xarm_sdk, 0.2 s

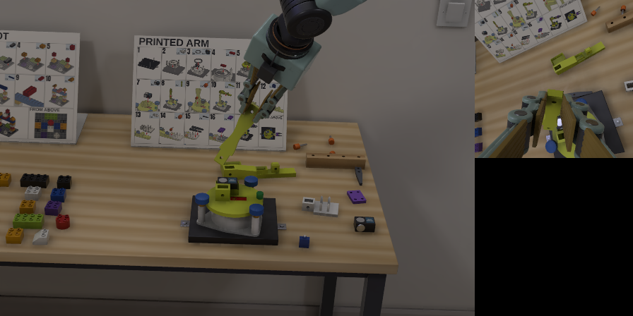R 786 -398 1085, 23 -50 -83, -84 33 -43, 23. Base. Camera 836 1162 1813, -1 -88 -48, -100 -1 4
arm.set_servo_cartesian([786.3, -398.4, 1085.2, -152.6, -20.0, -121.7])
arm.set_gripper_position(110)
base.move(0.0, 0.0, 0.0)

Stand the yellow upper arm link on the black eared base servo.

arm.set_servo_cartesian([812.8, -372.6, 1106.2, -159.7, -32.8, -111.0])
arm.set_gripper_position(0)
base.move(0.2, -0.1, 0.0)
